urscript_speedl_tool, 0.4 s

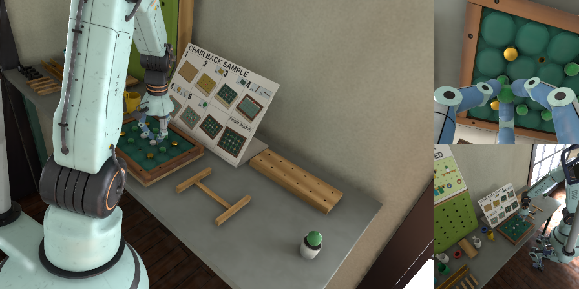R -117 573 802, 1 100 0, -52 1 85, 15, tips 0 -16 146, 13 7 146, -14 8 146. Base. Camera 678, 7 59 81, 99 -12 0

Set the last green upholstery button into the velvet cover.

speedl(in_tool([0.094, 0.077, 0.052, 0.00, 0.00, -0.01]), a=5)
rq_move(255)
set_thumb([0.000, 0.000, 0.000])
set_index([0.000, 0.000, 0.000])
set_middle([0.000, 0.000, 0.000])
set_base([0.000, 0.000, 0.000])
